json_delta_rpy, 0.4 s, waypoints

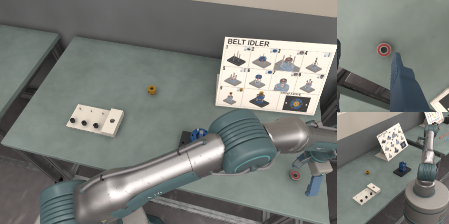R 430 -601 51, 9 4 -99, 92 38 10, 90. Base. Camera -23 -268 938, 53 18 -83, 27 -96 -3

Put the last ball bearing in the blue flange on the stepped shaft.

{"arm": {"position": {"x": 3.5, "y": -6.1, "z": -25.7}, "rotation": {"roll": 0.4, "pitch": 0.4, "yaw": -0.5}, "grip": 0.56}}
